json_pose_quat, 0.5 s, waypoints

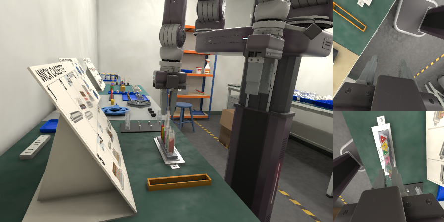R 377 -30 132, 0 0 -100, 92 -38 0, 18. L 267 192 232, 0 0 -100, -100 -8 0, 50. Base. Camera 746 456 284, -58 -78 -24, -81 59 6
{"right": {"position": [0.377, -0.030, 0.132], "rotation": [0.001, 0.831, 0.557, -0.002], "gripper": 0.018}, "left": {"position": [0.267, 0.192, 0.232], "rotation": [0.001, -0.736, 0.677, 0.000], "gripper": 0.050}, "base": [0.000, 0.000, 0.000]}

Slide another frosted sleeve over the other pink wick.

{"right": {"position": [0.378, -0.031, 0.131], "gripper": 0.015}}
